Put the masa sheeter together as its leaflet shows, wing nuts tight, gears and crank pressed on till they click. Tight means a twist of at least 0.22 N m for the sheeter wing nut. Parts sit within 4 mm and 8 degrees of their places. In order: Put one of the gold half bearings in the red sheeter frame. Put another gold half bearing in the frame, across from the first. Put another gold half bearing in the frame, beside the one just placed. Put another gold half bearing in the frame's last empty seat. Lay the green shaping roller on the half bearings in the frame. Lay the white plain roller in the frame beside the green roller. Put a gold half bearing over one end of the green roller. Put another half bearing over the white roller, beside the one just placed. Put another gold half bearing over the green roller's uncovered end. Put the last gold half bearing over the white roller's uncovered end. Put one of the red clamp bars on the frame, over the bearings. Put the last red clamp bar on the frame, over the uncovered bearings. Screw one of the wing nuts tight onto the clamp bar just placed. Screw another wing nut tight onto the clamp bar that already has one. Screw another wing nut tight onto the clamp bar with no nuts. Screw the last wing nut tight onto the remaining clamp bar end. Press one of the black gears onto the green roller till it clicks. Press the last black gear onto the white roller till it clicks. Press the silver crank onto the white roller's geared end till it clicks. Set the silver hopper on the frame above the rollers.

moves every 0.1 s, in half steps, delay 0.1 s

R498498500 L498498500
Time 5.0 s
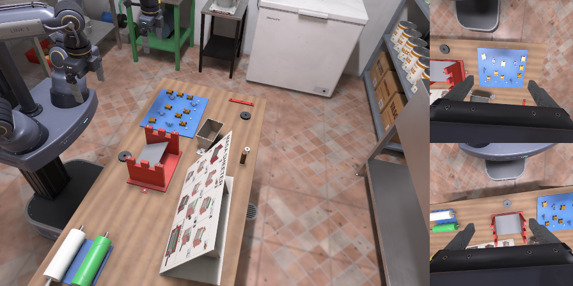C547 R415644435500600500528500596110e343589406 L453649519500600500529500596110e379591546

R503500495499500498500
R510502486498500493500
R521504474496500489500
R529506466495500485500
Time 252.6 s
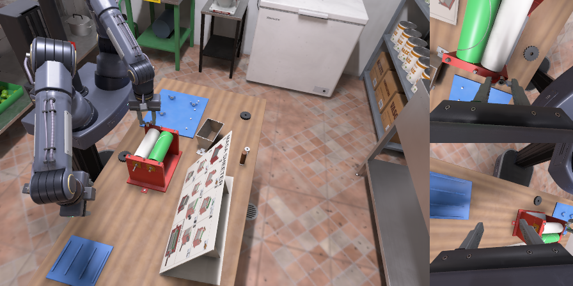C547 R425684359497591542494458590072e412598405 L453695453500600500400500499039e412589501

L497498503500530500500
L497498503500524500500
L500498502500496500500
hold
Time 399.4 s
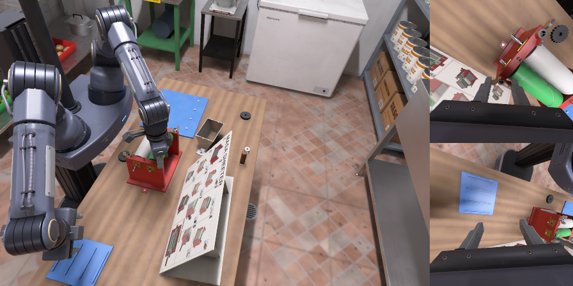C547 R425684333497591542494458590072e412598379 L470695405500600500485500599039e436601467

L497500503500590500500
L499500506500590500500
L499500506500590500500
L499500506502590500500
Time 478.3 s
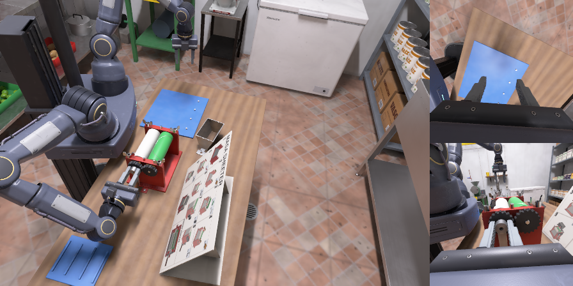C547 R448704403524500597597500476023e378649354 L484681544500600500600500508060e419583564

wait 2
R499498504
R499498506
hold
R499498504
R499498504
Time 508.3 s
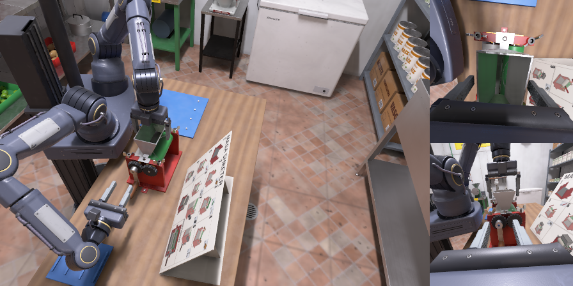C547 R445692378524500597597500476045e379643355 L461684429500600500597500476108e444596500

L498452516
L502456527
L504458534
L505462538
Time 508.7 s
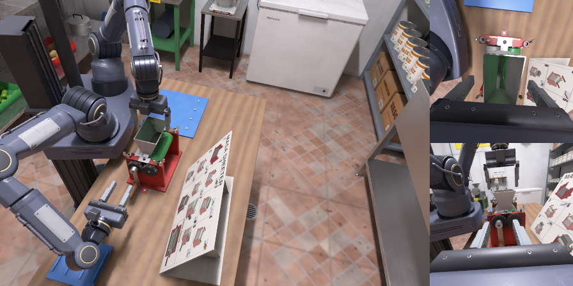C547 R445692378524500597597500476045e379643355 L462674433500600500597500476108e441592506

L504468544
L504474550
L507480557
L510484562
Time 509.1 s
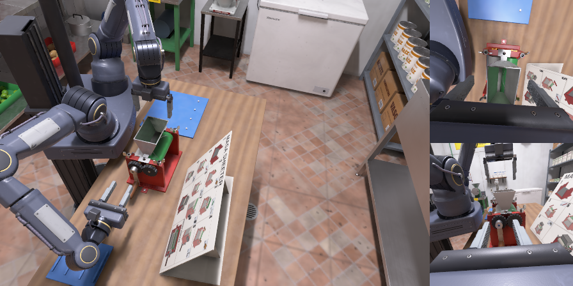C547 R445692378524500597597500476045e379643355 L463668442500600500597500476108e439587516

L508486568
L507490565
L508490568
L510488568
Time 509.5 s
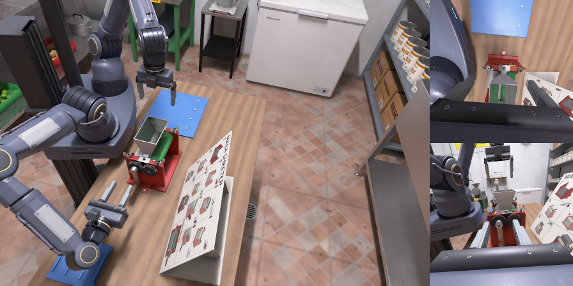C547 R445692378524500597597500476045e379643355 L465666456500600500597500476108e436584528

L509488566
L507488565
L508488568
L507490565
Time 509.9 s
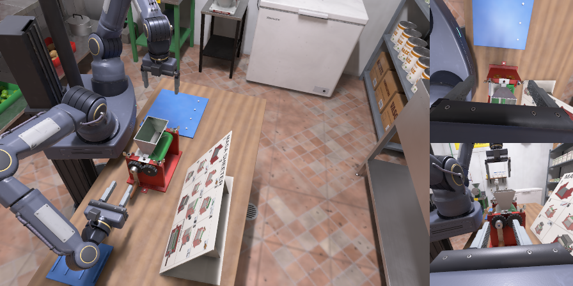C547 R445692378524500597597500476045e379643355 L467663470500600500597500476108e431581539

L505492557
L505492547
L505494532
L501498523
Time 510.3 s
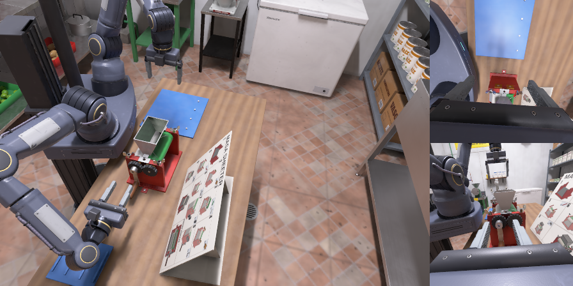C547 R445692378524500597597500476045e379643355 L468661481500600500597500476108e427580545

L499498512
hold
hold
L500500502
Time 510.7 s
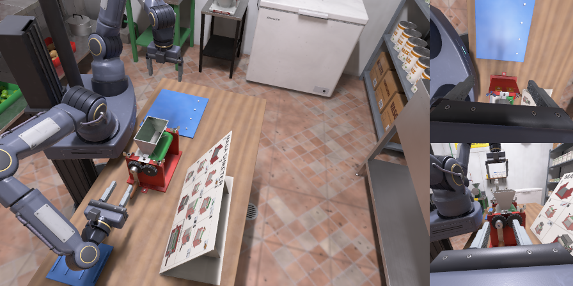C547 R445692378524500597597500476045e379643355 L469661483500600500597500476108e426580546

hold
hold
L499500504
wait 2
L500500502
hold
R500498502500500500540
R497496497498500500540
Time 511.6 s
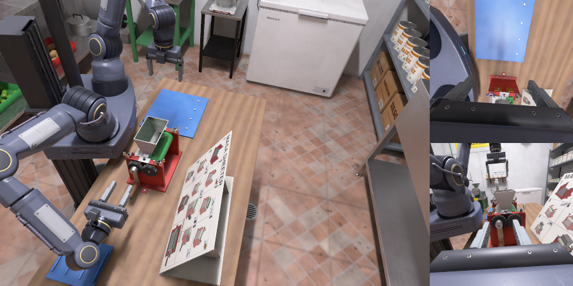C547 R445692378524500597597500476045e379643355 L469662483500600500597500476108e427580546

R496494493496500501540
R493490486491500502540
R491486479489500504540
R490484475486500505533
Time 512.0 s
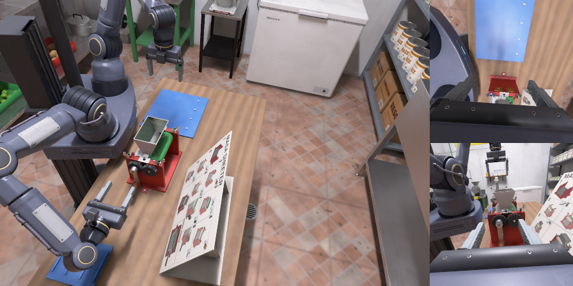C547 R444691375524505597597500476082e379640356 L469662483500600500597500476108e427580546

R489482471485500505500
R489480469485500505500
R490480471485500505500
R490482473485500505500
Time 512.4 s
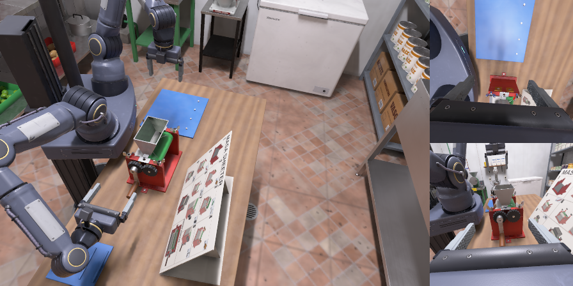C547 R442687369524516596597501475108e380633357 L469662483500600500597500476108e427580546

R491484477487500503500
R494488484491500502500
R494492490493500502500
R495494495
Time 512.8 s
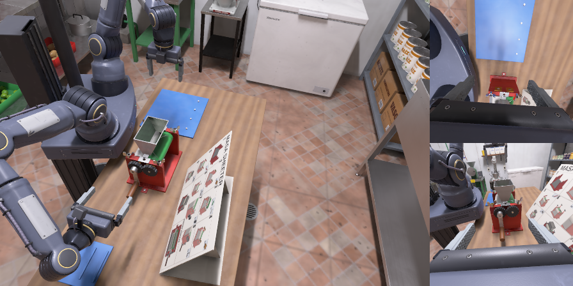C547 R440684364524525594597501475108e380630359 L469662483500600500597500476108e427580546

R498496500
hold
hold
hold
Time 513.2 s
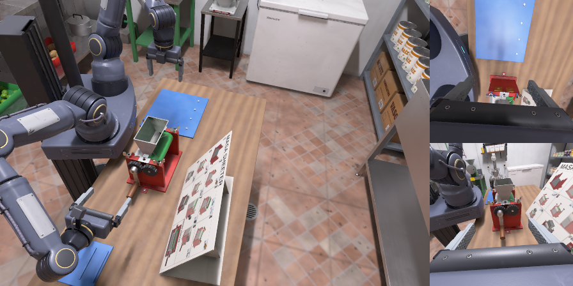C547 R440684363524526594597501475108e380629359 L469662483500600500597500476108e427580546

hold
hold
hold
hold
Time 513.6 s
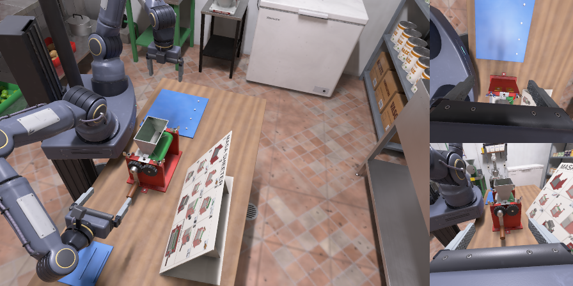C547 R440684363524526594597501475108e380629359 L469662483500600500597500476108e427580546

hold
hold
hold
hold
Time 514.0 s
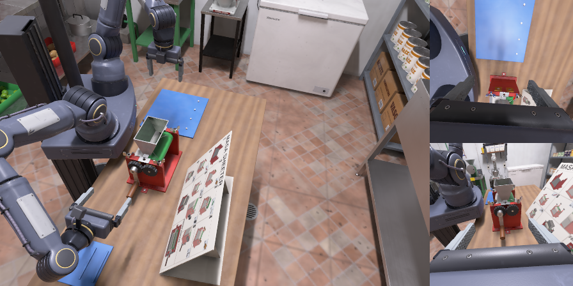C547 R440684363524526594597501475108e380629359 L469662483500600500597500476108e427580546

done
